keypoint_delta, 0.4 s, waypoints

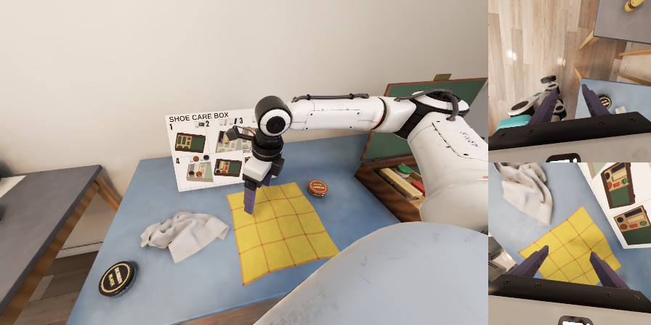R 42 391 314, -4 100 6, 51 -3 86, 105. L -389 339 -55, 0 100 0, -45 0 89, 61. Base. Head -32 40. Camera 521, 0 64 77, 100 0 0

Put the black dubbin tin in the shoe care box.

R405511456509496486463501508 L500499500500501501500501501 B500500500 E501500
